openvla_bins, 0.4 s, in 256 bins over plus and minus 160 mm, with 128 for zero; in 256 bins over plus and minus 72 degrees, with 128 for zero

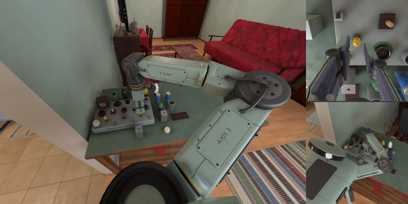R -71 32 553, 0 70 71, -19 -70 69, 22. Base. Camera 529, 0 -70 -71

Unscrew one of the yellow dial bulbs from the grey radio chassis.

128 140 140 128 128 128 47 128 128 128
